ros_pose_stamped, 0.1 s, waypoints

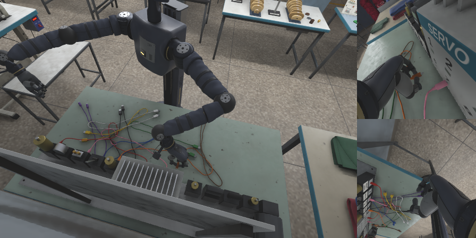R 656 -243 154, -24 91 -34, 9 -33 -94, 10, tips 18 29 107, 18 65 108, 6 43 74, -10 41 66, -22 40 59. L 437 520 32, 20 10 -97, 46 -89 0, 0, tips 18 -36 105, 19 -57 107, 6 -45 63, -10 -43 56, -22 -42 51. Base. Camera 683 678 862, -46 -34 -82, -65 76 5
right_pose: {position: {x: 0.6563, y: -0.2432, z: 0.1536}, orientation: {x: -0.812, y: -0.105, z: 0.072, w: 0.570}}
right_gripper: {position: 0.0105}
right_thumb: {thumb_x: 0.0177, thumb_y: 0.0286, thumb_z: 0.1066}
right_index: {index_x: 0.0179, index_y: 0.0650, index_z: 0.1079}
right_middle: {middle_x: 0.0060, middle_y: 0.0432, middle_z: 0.0742}
right_ring: {ring_x: -0.0101, ring_y: 0.0405, ring_z: 0.0658}
right_little: {little_x: -0.0217, little_y: 0.0396, little_z: 0.0594}
left_pose: {position: {x: 0.4366, y: 0.5196, z: 0.0318}, orientation: {x: -0.966, y: -0.233, z: -0.110, w: 0.027}}
left_gripper: {position: 0.0001}
left_thumb: {thumb_x: 0.0179, thumb_y: -0.0358, thumb_z: 0.1052}
left_index: {index_x: 0.0186, index_y: -0.0565, index_z: 0.1071}
left_middle: {middle_x: 0.0064, middle_y: -0.0452, middle_z: 0.0629}
left_ring: {ring_x: -0.0098, ring_y: -0.0430, ring_z: 0.0557}
left_little: {little_x: -0.0220, little_y: -0.0421, little_z: 0.0510}
base: {forward: 0.0000, left: 0.0000, turn_left: 0.000}

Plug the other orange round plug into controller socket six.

right_pose: {position: {x: 0.6553, y: -0.2433, z: 0.1534}, orientation: {x: -0.813, y: -0.104, z: 0.070, w: 0.569}}
right_thumb: {thumb_x: 0.0174, thumb_y: 0.0283, thumb_z: 0.1061}
right_index: {index_x: 0.0179, index_y: 0.0656, index_z: 0.1079}
right_middle: {middle_x: 0.0059, middle_y: 0.0435, middle_z: 0.0739}
right_ring: {ring_x: -0.0100, ring_y: 0.0405, ring_z: 0.0659}
right_little: {little_x: -0.0216, little_y: 0.0396, little_z: 0.0595}
left_pose: {position: {x: 0.4403, y: 0.5232, z: 0.0311}, orientation: {x: -0.963, y: -0.246, z: -0.110, w: 0.028}}
left_gripper: {position: 0.0000}
left_thumb: {thumb_x: 0.0205, thumb_y: -0.0525, thumb_z: 0.0957}
left_index: {index_x: 0.0218, index_y: -0.0418, index_z: 0.0967}
left_middle: {middle_x: 0.0065, middle_y: -0.0445, middle_z: 0.0628}
left_ring: {ring_x: -0.0099, ring_y: -0.0432, ring_z: 0.0556}
left_little: {little_x: -0.0212, little_y: -0.0412, little_z: 0.0510}
base: {forward: 0.0000, left: 0.0000, turn_left: 0.001}
